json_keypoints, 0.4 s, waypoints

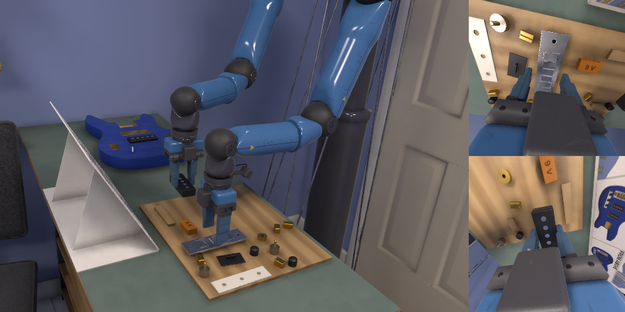R 532 82 98, 1 1 -100, 100 -6 1, 37. L 534 274 56, 0 -1 -100, -1 -100 1, 59. Base. Camera 1005 1072 652, -49 -77 -40, -86 51 7
{"right": {"points": [530.9, 80.9, 218.3, 503.0, 83.2, 98.2, 560.2, 79.9, 98.5]}, "left": {"points": [533.8, 274.4, 176.1, 533.3, 234.3, 56.4, 533.8, 313.1, 55.9]}, "base": [0.0, 0.0, 0.000]}

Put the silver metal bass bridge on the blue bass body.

{"right": {"points": [526.7, 28.1, 230.3, 505.4, 33.1, 110.2, 548.7, 23.5, 110.3]}, "left": {"points": [530.1, 272.7, 163.0, 529.8, 232.6, 43.3, 530.3, 311.4, 42.8]}, "base": [0.0, -0.1, 0.000]}
